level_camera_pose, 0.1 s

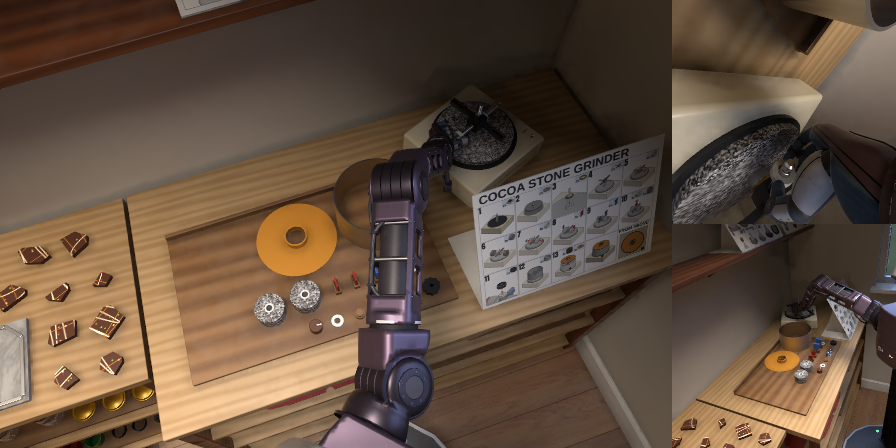R 226 1031 782, 81 29 51, -59 48 65, 14, tips 14 20 91, 14 56 92, 5 38 54, -9 36 48, -19 35 44. Base. Camera 1156, -6 88 47, 100 7 0
R556758445581529551441548565014t500500500i500500500m500500500r500500500l500500500 B500500500

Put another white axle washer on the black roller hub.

R560758448581529551441548565000t500502498i501494498m500500499
